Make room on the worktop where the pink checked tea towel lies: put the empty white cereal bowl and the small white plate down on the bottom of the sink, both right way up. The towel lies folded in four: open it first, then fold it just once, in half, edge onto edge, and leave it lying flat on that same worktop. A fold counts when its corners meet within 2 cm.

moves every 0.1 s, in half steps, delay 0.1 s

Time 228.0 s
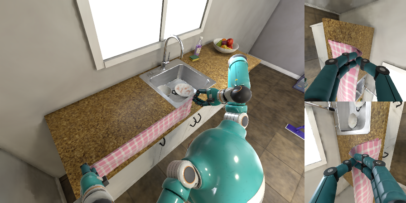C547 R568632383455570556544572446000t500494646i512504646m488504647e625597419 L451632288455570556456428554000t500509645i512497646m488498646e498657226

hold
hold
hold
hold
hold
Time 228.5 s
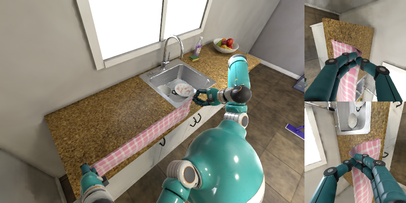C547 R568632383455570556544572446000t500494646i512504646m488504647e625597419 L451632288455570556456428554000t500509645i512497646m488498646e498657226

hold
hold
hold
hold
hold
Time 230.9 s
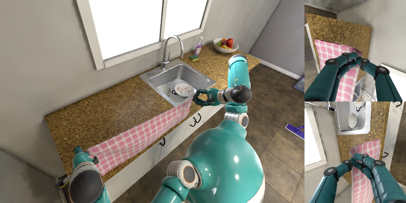C547 R568632383455570556544572446000t500494646i512504646m488504647e625597419 L440632303456571555456429555000t500509645i512497646m488498646e491651232

L519496472e509510492
L444498580e456468537
L482504527e492494507
L559504417e542540464
L523494467e510512490
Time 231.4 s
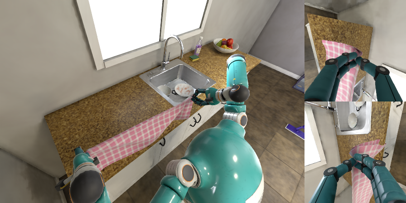C547 R568632384455570555544571446000t500494646i512504646m488504647e624597419 L446632294455570556456428554000t500509645i512497646m488498646e495655229

L446498577e462464534
L482504527e494494505
L567502403e549546459
L575496389
L535500451
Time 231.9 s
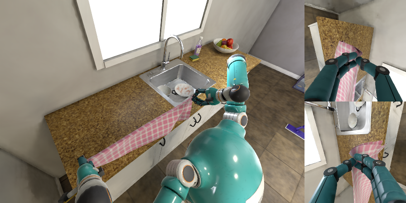C547 R568632383455570556544572446000t500494646i512504646m488504647e624597419 L450631290455569556456428554000t500509645i512497646m488498646e495655228

hold
L498502503
hold
hold
L500500497
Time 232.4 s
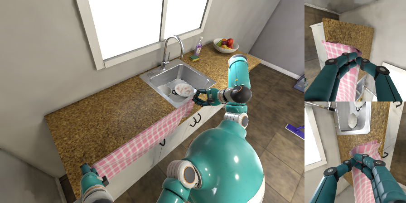C547 R569632383455570556544572446000t500494646i512504646m488504647e625597419 L452632287455569556456428554000t500509645i512497646m488498646e498657226

L500500497
L503498492
hold
hold
L499500502
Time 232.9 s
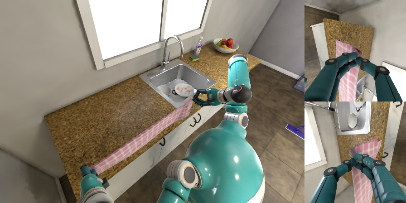C547 R569632383455570556544572446000t500494646i512504646m488504647e625597419 L452631286455570556456428554000t500509645i512497646m488498646e498657226

hold
hold
hold
hold
hold
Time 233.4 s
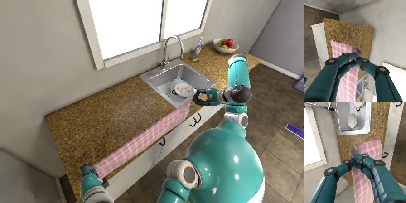C547 R568632383455570556544572446000t500494646i512504646m488504647e625597419 L452631287455570556456428554000t500509645i512497646m488498646e498657226

hold
hold
hold
hold
hold
